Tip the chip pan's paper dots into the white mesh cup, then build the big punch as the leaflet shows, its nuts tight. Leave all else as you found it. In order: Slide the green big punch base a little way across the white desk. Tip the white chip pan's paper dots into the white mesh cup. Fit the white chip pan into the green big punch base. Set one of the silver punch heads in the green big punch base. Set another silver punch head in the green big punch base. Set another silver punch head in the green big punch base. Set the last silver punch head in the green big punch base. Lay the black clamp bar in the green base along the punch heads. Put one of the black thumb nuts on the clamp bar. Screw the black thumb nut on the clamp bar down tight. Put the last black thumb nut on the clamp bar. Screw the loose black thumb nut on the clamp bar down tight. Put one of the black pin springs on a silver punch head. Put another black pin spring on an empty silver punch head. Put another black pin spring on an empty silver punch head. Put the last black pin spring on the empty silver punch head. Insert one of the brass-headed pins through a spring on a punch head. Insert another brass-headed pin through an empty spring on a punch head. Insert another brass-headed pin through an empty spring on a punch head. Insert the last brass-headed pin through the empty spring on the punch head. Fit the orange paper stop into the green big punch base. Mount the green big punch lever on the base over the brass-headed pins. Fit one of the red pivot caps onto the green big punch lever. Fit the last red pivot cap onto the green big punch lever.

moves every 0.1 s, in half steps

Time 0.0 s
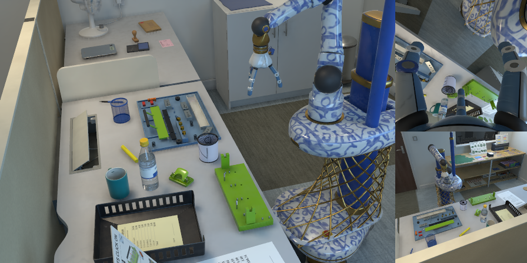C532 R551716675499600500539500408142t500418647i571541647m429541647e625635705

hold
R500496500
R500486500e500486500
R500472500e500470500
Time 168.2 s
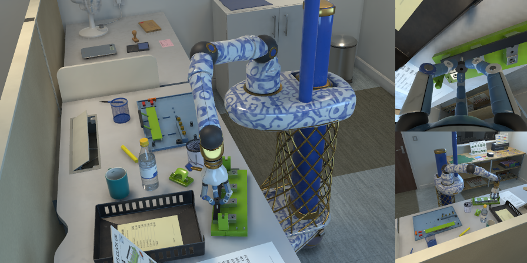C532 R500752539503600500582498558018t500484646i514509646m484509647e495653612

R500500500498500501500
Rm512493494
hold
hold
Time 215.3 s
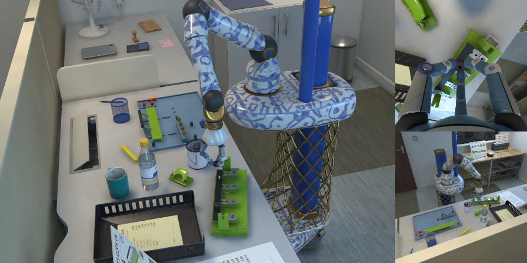C532 R502747584501600497600499506018t500481646i514507646m485508646e490626642

R516528471500440500500
R511520482498460501500
R505508494497480500500e492516496
R500502497t500510495i492493495m508493495e494508502
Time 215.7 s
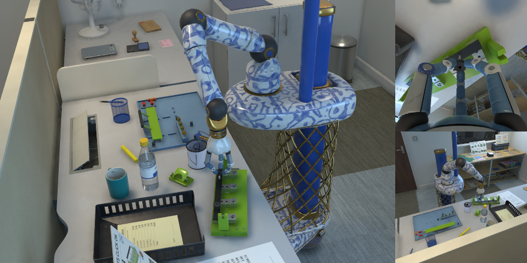C532 R505752579502600497592499538018t500481646i514507646m485508646e487633638

Rt500509496i494494497m506494497e498504501
hold
Rt500510496
hold
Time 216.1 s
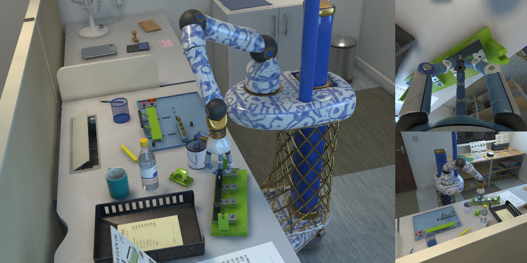C532 R505752579502600497592499538019t500481646i514507646m484508646e487633638

R501500502501500502500
hold
hold
hold
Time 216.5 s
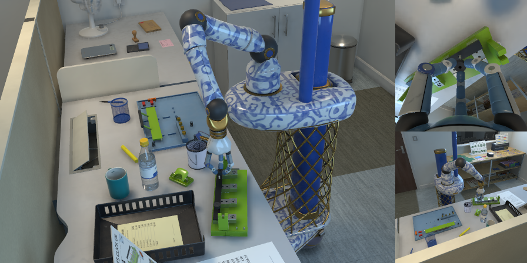C532 R505752579501600497592500538019t500481646i514507646m484508646e487633638

R497500502499498498500
R495502504496496498500
R494504505496496498500
R495506504
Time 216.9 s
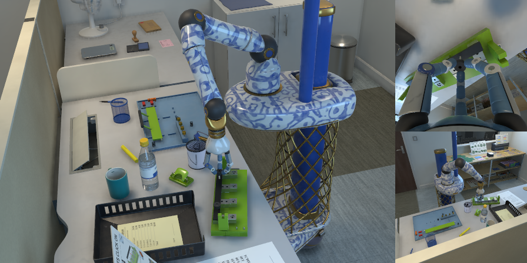C532 R504752580502600495592500540019t500481646i514507646m484508646e486633639

R498508501500498500500
R500510500
R500510500
R500510500
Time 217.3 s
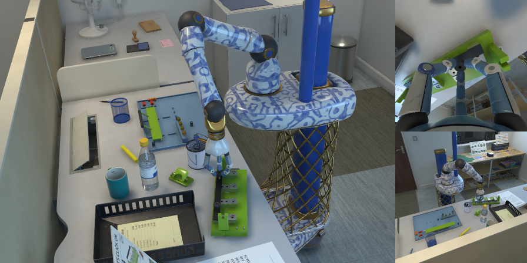C532 R504755580503600496591499541019t500481646i514507646m484508646e486635639

hold
hold
hold
R501506502
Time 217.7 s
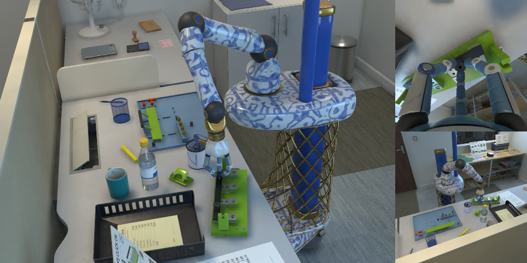C532 R504755580503600496591500541019t500481646i514507646m484508646e486635638

R501510502499508498500
R500508500500548500500
R503502500500590500500e524478478
R504502499498610501500t500511495i493493496m509492495
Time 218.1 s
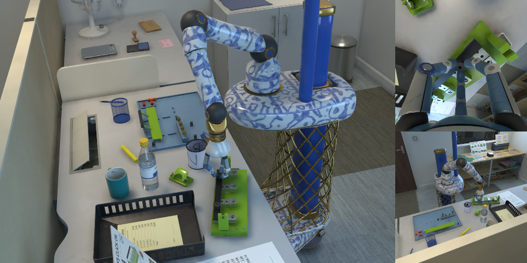C532 R504756580501600494600499499018t500481646i514507646m484508646e488633636

R503502498500616500500t500512494i491492495m510491494
R503502498501618502500m511491493
R500502497501616502500e538482467
R500502497500616500500m510491494
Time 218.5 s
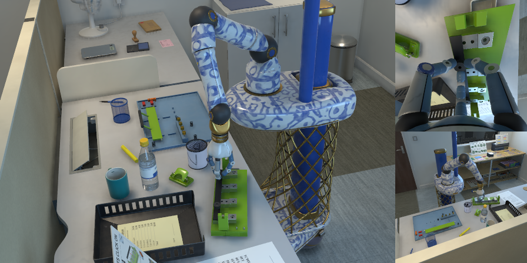C532 R504757579496600496565499424018t500481646i514507646m485508646e496628628

R499500496500616500500
R499500496501616502500
R499502496500616503500
R498502497500614503500
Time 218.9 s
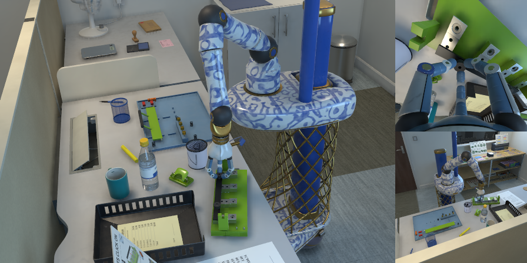C532 R504757579494600500496500400018t500481646i514507646m485508646e504625622

R498500497498614501500
R496500498500616500500e519498481
R496500498500616500500
R494502499501614502500
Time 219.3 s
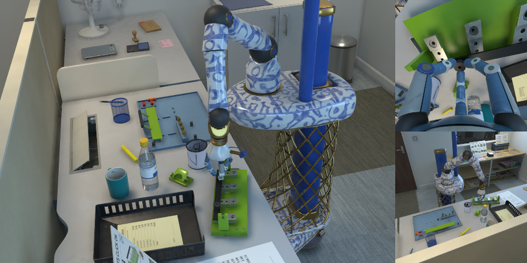C532 R503757579497600505416500446018t500481646i514506646m485508646e509624618

R494500499500616503500
R496500501500614503500
R496502501501614502500e513500491
R496500501500614500500
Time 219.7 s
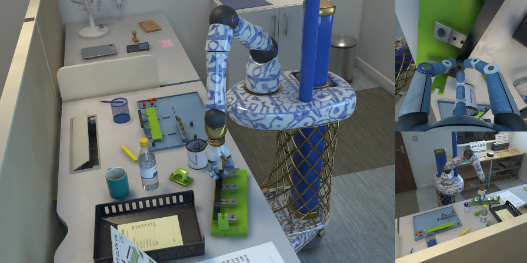C532 R503757579501600506404500527018t500481646i513506646m484508646e513624615

R497500502498616501500
R498502504500614503500
R498500504501614502500
R500500503501616502500
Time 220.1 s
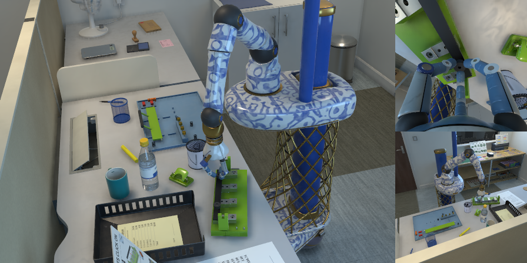C532 R503757580505600503457499590018t500481646i513506646m484508646e517623613

R500502503501614502500
R501500504500614500500
R502500503500608500500t500510496i494494497m508493496
R501502502501572502500t500503499i498498499m503497499
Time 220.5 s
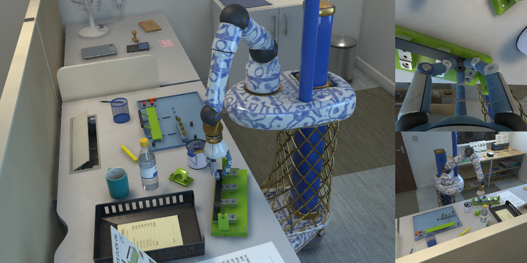C532 R503757580506600499534499594018t500481646i514507646m484508646e522622611

R501500502501530502500t500499500i501500500m499500500
R498500501500510500500t500499500i501500500m499500500
R498502501t500498500i501501500m498500500
Rt500498500i502501500m498501500
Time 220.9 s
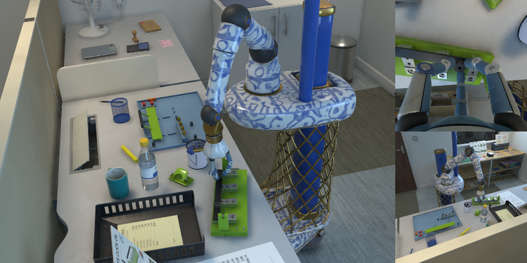C532 R503757580506600498542499591023t500478646i515508647m482510647e523622610

Rt500494500i506504500m495503500
Ri508505500m494504499
R500500500500482500500t500497500m496503500
R499500498500440500500
